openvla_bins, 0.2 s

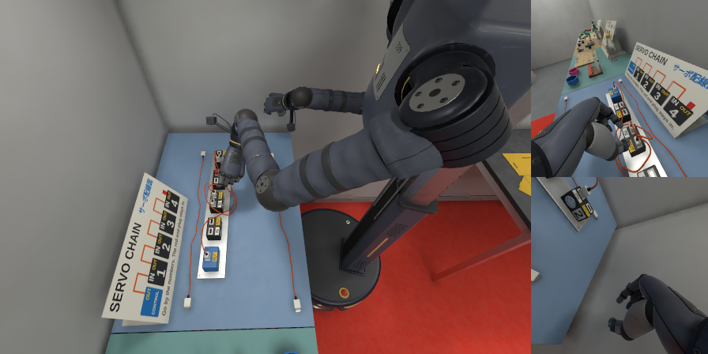R 40 -269 1052, 10 3 99, -98 -18 11, 17, tips 15 24 124, 15 69 126, 6 43 74, -10 40 66, -21 39 59. L -155 11 843, -43 54 72, -2 -81 59, 10, tips 15 -29 124, 15 -65 126, 7 -44 70, -10 -39 63, -22 -39 58. Base. Camera 1560, 2 -59 -81

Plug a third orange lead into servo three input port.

128 128 128 128 128 128 46 128 128 128 128 128 128 128 128 128 128 128 128 128 128 128 128 128 128 128 128 128 25 128 128 128 128 128 128 128 128 129 128 128 129 128 128 129 128 128 128
